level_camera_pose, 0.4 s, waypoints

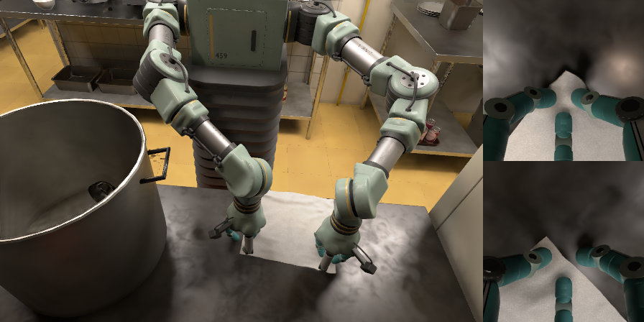R 26 678 408, 0 100 0, -16 0 99, 29, tips 0 -22 146, 19 11 146, -20 12 146. L 230 678 359, 0 100 0, -55 0 -84, 18, tips 0 17 146, 14 -8 146, -15 -9 146. Camera 693, 2 70 72, 100 -3 0
R507670352500600500484500599029t500500500i500500500m500500500 L557670340500600500445500416018t500500500i500500500m500500500

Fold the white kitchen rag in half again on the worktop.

R507670345500600500482500598030t500499501m499500501 L559670334500600500448500415021i502500501m500500501
